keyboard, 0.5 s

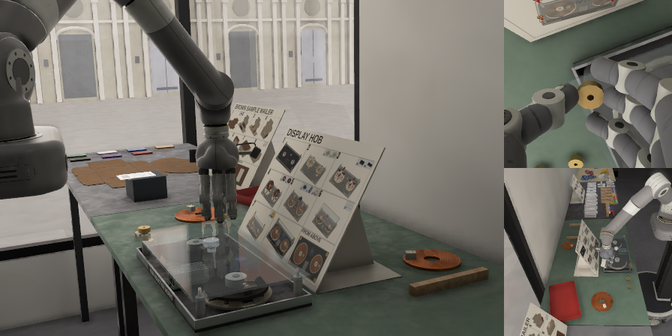R -89 358 1327, 0 100 0, 0 0 -100, 22, tips 0 -21 175, 30 11 175, 0 24 178, -30 9 175. Base. Camera 1292, -1 19 98, 100 4 0

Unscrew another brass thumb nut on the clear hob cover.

> q64 x15 thumb 0 -1 1 middle 0 0 -1
